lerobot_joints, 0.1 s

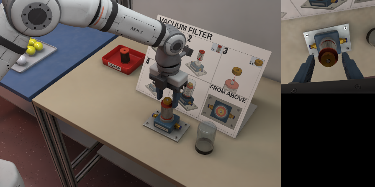R joints 46 43 82 0 55 159, 499 -449 127, 0 0 -100, -41 -91 0, 52. Torso joints 544. Base. Camera -204 -594 799, 71 24 -67, 29 -96 -3
{"j1.pos": 45.7, "j2.pos": 43.2, "j3.pos": 81.6, "j4.pos": 0.0, "j5.pos": 55.1, "j6.pos": 158.6, "grip.pos": 47, "t1.pos": 544.3, "forward.pos": 0.0, "left.pos": 0.0, "turn_left.pos": 0.0}

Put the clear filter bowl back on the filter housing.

{"j1.pos": 45.6, "j2.pos": 43.2, "j3.pos": 81.6, "j4.pos": 0.0, "j5.pos": 55.1, "j6.pos": 158.6, "grip.pos": 67, "t1.pos": 544.3, "forward.pos": 0.0, "left.pos": 0.0, "turn_left.pos": 0.0}
